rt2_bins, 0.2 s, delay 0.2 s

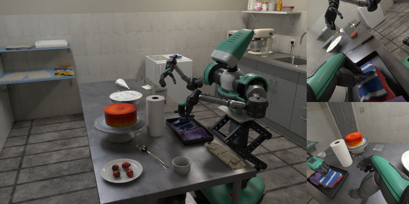R 430 -224 1068, -9 76 -64, 99 12 1, 66, tips 15 6 124, 21 88 125, 4 87 125, -12 88 122, -28 89 109. L 437 73 934, 0 -16 -99, -1 99 -16, 0, tips 15 -39 125, 24 -50 126, 4 -48 125, -12 -47 122, -28 -49 109. Base. Camera 1143 1488 1594, -30 -89 -34, -94 33 -1

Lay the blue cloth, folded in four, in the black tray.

0 128 128 128 128 128 128 80 128 128 128 128 128 128 128 128 128 128 128 128 128 128 128 128 134 122 121 128 128 255 128 128 128 128 128 128 128 128 128 128 128 128 128 128 128 128 128 128
